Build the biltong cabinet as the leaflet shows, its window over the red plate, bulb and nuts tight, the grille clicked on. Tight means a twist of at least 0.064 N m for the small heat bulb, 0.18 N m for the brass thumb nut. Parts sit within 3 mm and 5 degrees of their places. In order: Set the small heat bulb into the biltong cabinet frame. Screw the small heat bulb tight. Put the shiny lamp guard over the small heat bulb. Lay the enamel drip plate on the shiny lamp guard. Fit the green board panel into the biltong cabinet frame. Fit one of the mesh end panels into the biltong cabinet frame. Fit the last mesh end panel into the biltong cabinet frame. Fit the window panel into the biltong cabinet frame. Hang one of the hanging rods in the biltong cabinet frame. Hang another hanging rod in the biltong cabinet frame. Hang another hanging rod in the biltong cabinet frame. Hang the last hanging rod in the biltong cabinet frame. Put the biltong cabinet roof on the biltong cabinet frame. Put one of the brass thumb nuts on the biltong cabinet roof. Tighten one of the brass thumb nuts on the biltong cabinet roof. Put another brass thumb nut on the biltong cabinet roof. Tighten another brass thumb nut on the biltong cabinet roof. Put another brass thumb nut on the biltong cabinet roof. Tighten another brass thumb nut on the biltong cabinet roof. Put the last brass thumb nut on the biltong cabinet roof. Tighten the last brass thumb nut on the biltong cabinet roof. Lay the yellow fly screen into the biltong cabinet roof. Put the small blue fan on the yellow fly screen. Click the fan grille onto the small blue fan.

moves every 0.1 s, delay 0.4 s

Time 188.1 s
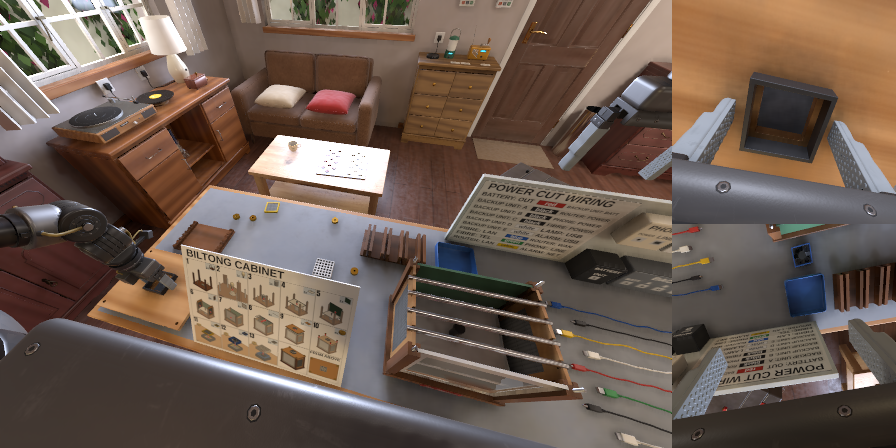C550 R614563324500600500402500521110e623494263 L365669324500600500597500475083e349560279 E512550

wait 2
L501493500
L502485503
L508480510
L516478518
L525474528
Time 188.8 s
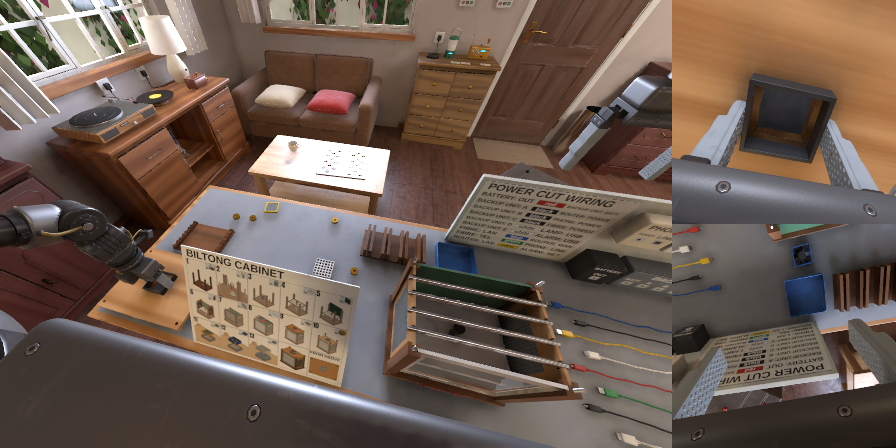C550 R614563324500600500402500521110e623494263 L365669324500600500597500475065e349560279 E512550

L531470536
L535468540
L537466538
L539464532
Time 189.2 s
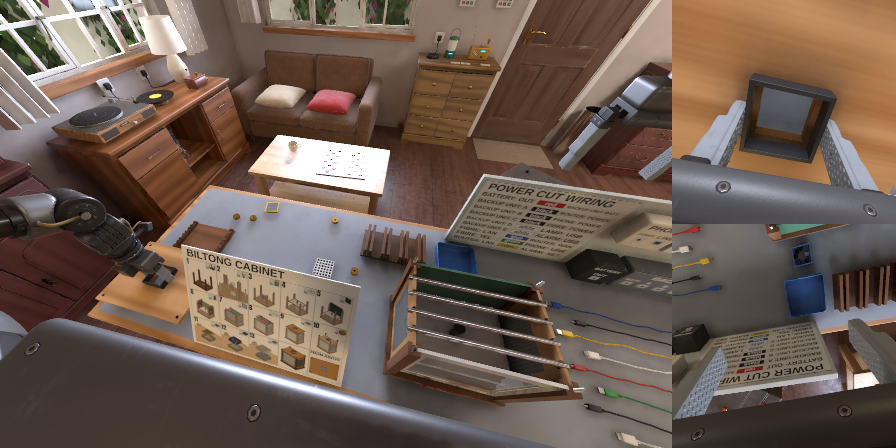C550 R614563324500600500402500521110e623494263 L368662328500600500597500475065e350559280 E512550

L540463524
L542462520e519480526
L542462517e522474526
L545459514e526464525
